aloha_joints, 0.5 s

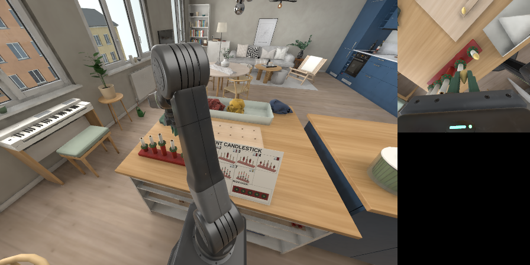R joints -46 33 82 0 65 -96, 455 309 250, 0 -1 -100, -62 -78 1, 17. Torso joints 544. Base. Head 15 40. Camera -87 23 755, 74 19 -64, 25 -97 0
[-0.795, 0.575, 1.433, -0.003, 1.137, -1.676, 0.15, 0.544, 0.000, 0.000, 0.000, 0.256, 0.700]

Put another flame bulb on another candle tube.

[-0.846, 0.599, 1.409, 0.002, 1.137, -1.797, 0.08, 0.544, 0.000, 0.000, 0.000, 0.253, 0.700]
